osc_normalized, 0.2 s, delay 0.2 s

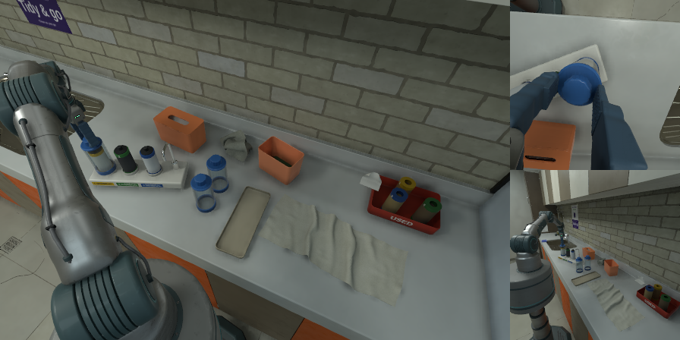R 357 665 206, 0 0 -100, 11 99 0, 56. Base. Camera 49 -263 901, 56 33 -76, 53 -85 1

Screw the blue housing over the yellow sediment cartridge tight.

[-0.046, -0.020, 0.002, 0.004, 0.003, 0.481, -0.24, 0.000, 0.000, 0.000]
